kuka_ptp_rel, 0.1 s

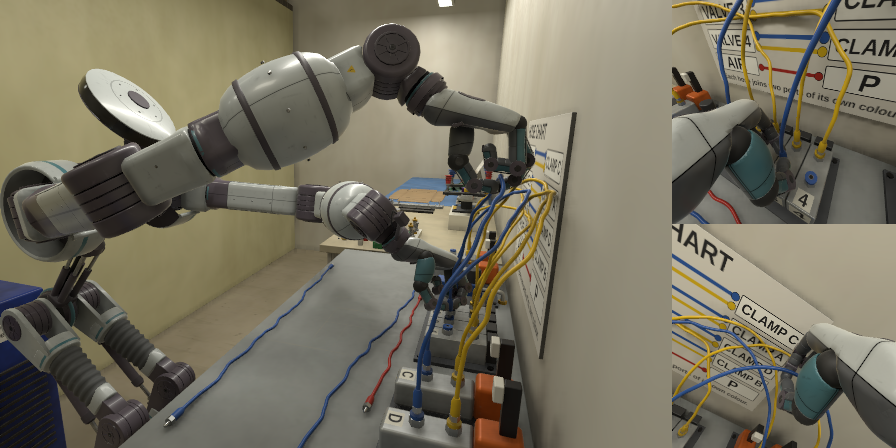R joints 138 28 -72 54 62 -69 27, 1065 -234 344, 26 1 -97, 97 -1 26, 0, tips 23 50 134, 28 65 136, 9 56 79. L joints 122 14 -80 72 41 -81 113, 1004 -71 75, 34 -34 -88, -72 -70 -1, 0, tips 27 -43 132, 27 -70 135, 9 -56 79. Torso joints 280. Base. Camera 1027 -892 433, -30 93 -22, 95 32 1

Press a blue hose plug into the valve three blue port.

R: PTP_REL {A1 0.00, A2 0.04, A3 0.00, A4 0.08, A5 -0.01, A6 -0.02, A7 0.04}
L: PTP_REL {A1 0.06, A2 0.07, A3 -0.38, A4 0.11, A5 0.12, A6 0.18, A7 0.28}
L: GRIP(0.4)
